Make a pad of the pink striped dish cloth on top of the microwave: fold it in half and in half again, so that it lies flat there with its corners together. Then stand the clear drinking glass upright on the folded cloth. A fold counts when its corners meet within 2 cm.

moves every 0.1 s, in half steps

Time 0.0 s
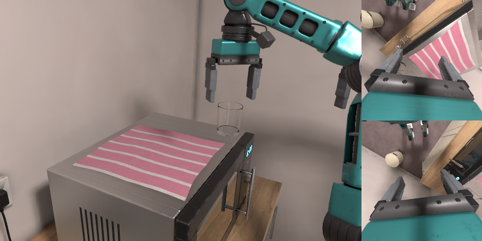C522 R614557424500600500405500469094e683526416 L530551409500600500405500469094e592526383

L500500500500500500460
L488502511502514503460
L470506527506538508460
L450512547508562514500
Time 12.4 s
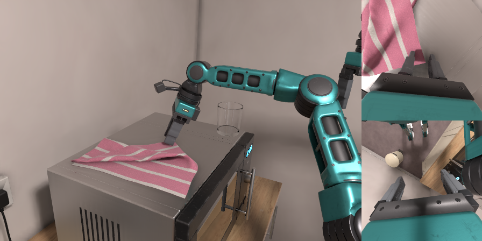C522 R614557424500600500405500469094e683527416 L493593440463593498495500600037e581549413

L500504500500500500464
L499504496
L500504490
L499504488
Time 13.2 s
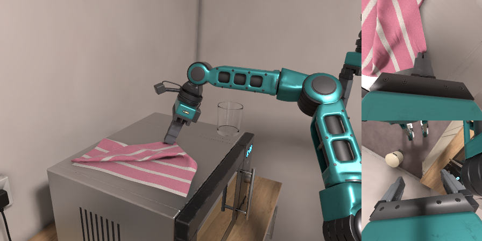C522 R614557424500600500405500469094e683527416 L493593437462593498495500600003e582548412

hold
hold
hold
L500486493
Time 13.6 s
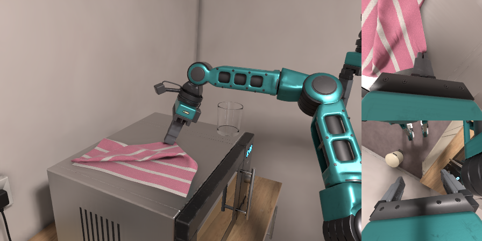C522 R614557424500600500405500469094e683527416 L493593436463593498495500600003e583548412

L500472483
L503464463
L505468444
L507474432
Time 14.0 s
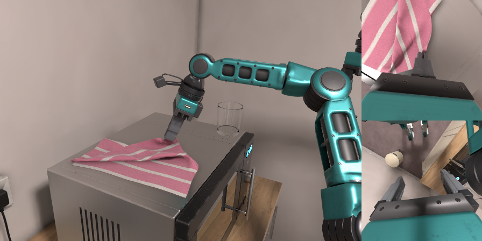C522 R614557424500600500405500469094e683527416 L494586427463593498495500600003e584544408

L506482428
L506488428
L506492428e516476471
L506492428e515476469
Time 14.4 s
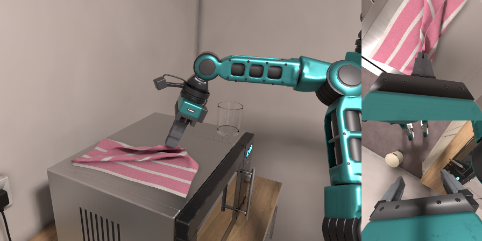C522 R614557424500600500405500469094e683527416 L496583411463593498495500600003e588539403

L508496427e513478473
L506498428e511482474
L506502428e508482474
L505506426e507482472
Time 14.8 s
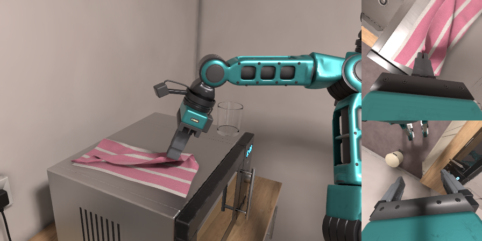C522 R614557424500600500405500469094e683527416 L497583395463593498495500600003e591534396

L506510428
L506518431
L506528438
L505532459
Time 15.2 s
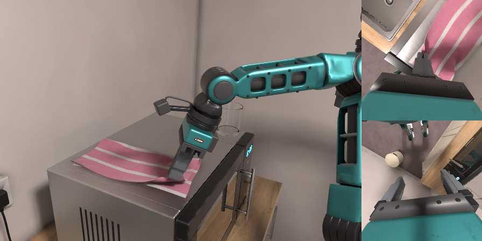C522 R614557424500600500405500469094e683527416 L499588380463593498495500600003e592531391

L502528483
L500518497
hold
L500500500
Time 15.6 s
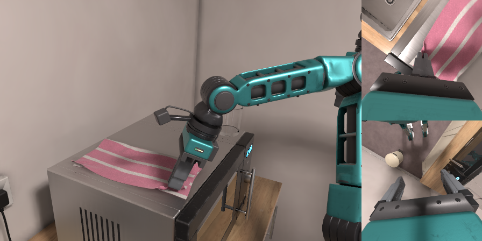C522 R614557424500600500405500469094e683527416 L499591379463593498495500600003e592531391

hold
L500500500500500500534
hold
hold
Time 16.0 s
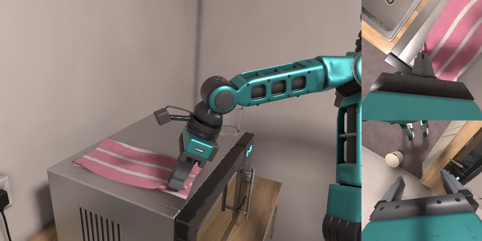C522 R614557424500600500405500469094e683527416 L499591379463593498495500600008e592531391

hold
hold
hold
hold
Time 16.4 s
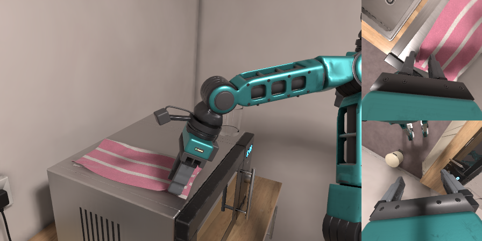C522 R614557424500600500405500469094e683527416 L499591379463593498495500600037e591531391

hold
L500500497499502496500
L496504481496510478500
L493508460496520461500
